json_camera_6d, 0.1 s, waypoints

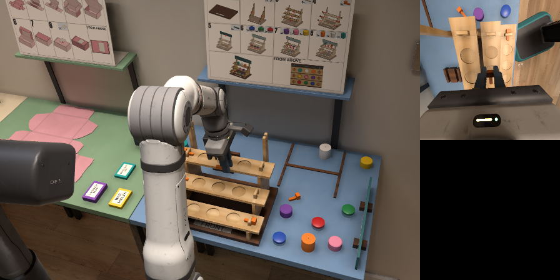R 49 73 1257, 21 76 62, -32 65 -69, 15. Base. Camera 1090, -11 -75 -66
{"arm": {"position": [0.049, 0.073, 1.257], "rotation": [0.923, 0.051, -0.382, -0.321, 0.651, -0.688], "gripper": 0.015}, "base": [0.000, 0.000, 0.000]}

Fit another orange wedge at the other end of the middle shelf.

{"arm": {"position": [0.138, 0.121, 1.240], "rotation": [0.938, 0.012, -0.346, -0.269, 0.654, -0.707], "gripper": 0.000}, "base": [0.001, 0.000, 0.000]}
